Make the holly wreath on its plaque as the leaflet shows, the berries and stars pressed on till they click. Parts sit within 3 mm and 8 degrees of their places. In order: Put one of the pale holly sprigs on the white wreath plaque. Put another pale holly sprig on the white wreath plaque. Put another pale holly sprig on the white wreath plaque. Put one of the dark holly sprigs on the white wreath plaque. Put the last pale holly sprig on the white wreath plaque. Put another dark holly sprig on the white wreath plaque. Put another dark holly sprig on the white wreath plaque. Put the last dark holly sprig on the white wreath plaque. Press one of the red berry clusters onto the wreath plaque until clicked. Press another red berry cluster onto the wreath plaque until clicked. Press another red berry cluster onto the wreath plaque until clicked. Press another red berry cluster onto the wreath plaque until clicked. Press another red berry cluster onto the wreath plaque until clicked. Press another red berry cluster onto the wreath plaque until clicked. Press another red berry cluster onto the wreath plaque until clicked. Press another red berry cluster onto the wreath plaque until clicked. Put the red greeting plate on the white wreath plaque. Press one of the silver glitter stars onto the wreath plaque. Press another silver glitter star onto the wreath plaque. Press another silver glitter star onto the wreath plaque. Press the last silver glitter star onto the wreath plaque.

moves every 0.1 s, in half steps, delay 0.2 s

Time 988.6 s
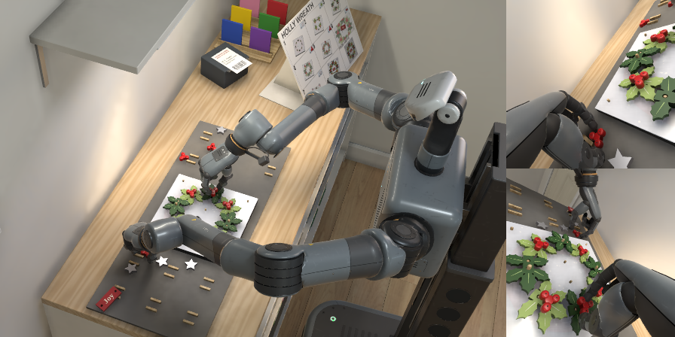C548 R499858555497600503407498462007t517530623i525562625m506545563r486543556e590822626 L456863507501600498567499426017t517477624i526431625m506456575r487460566e532776436

Rt500499500i500501500 Lt500495500
Rt500499500 Lt500495500i500506500
Rt500498500i500502500 Lt500496500i500506500
Rt500498500i500502500 Lt500499499i500503499
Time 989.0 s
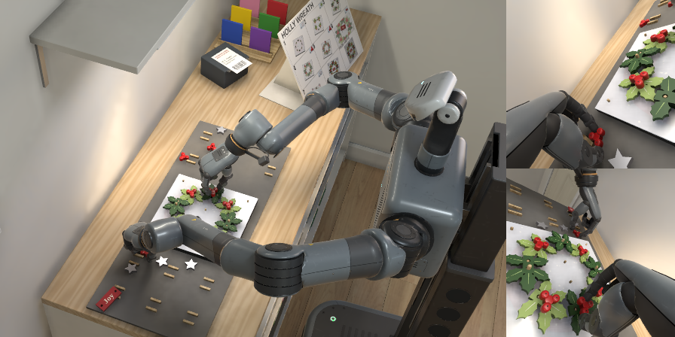C548 R499858555497600503407498462009t517529623i525563625m506545563r486543556e590822626 L456863507501600498567499426010t517473624i525436625m506456575r487460566e532776436

Rt500495500i500505500m500500501 Lt500494498i499507497m500500499r500500499
Rt500496500i500505499m500499505r500499505 Lt501489497i499511496m500500497r500500497
Rm500498507 Lt502486496i499512495
Rm500498508r500499505 Li499512496m500500497r500500497
